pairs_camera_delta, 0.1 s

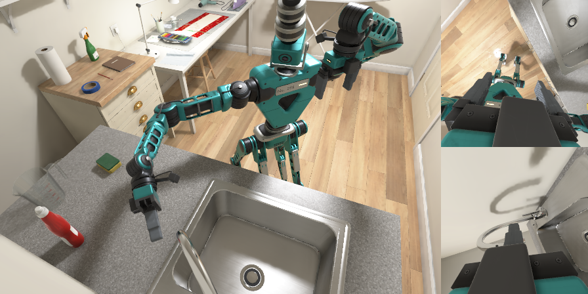R -166 228 638, 34 83 -45, -2 48 88, 0. L 349 -178 768, 7 68 73, -93 30 -19, 94. Camera 1752, -7 -68 -73

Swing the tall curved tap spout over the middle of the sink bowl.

R: position x=+11 y=+14 z=-10 grip=+1 | L: position x=+0 y=+0 z=+0
